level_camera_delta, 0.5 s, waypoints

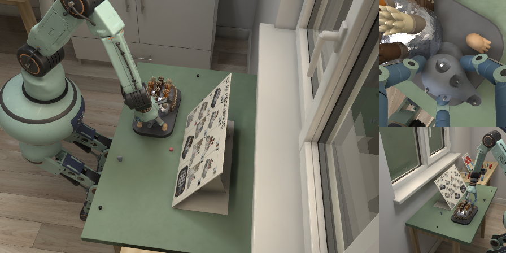R -122 1142 968, 11 90 42, -19 44 -88, 45, tips 0 -31 146, 26 15 146, -26 15 146. Base. Camera 1210, 2 78 63, 100 -2 0

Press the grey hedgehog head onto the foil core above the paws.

R500507500500501500486t500519492i475486488m524486489 B500499500
